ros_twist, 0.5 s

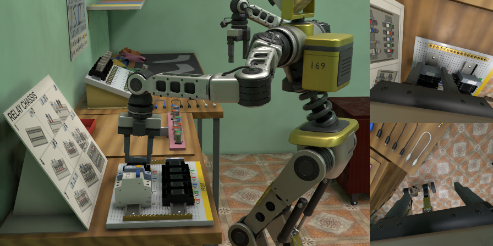R 384 -242 204, 0 0 -100, 0 -100 0, 110. L 238 587 52, 7 5 -100, -79 -61 -8, 47. Base. Camera -574 1546 515, 54 -79 -28, -83 -56 -1

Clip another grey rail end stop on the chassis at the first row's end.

right_twist: {linear: {x: 0.000, y: 0.000, z: 0.000}, angular: {x: 0.00, y: 0.00, z: 0.00}}
right_gripper: {position: 0.110}
left_twist: {linear: {x: 0.002, y: 0.002, z: -0.020}, angular: {x: -0.11, y: 0.13, z: 0.00}}
left_gripper: {position: 0.037}
cmd_vel: {linear: {x: 0.000, y: 0.000}, angular: {z: 0.000}}
